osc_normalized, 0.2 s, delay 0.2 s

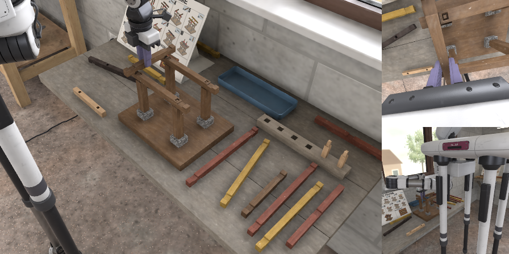R 582 -39 230, 0 0 -100, 0 -100 0, 17. Base. Camera 15 -839 925, 48 51 -72, 72 -70 -1

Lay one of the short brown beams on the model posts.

[0.001, 0.002, -0.008, 0.000, 0.000, 0.000, 1.00, 0.000, 0.000, 0.000]
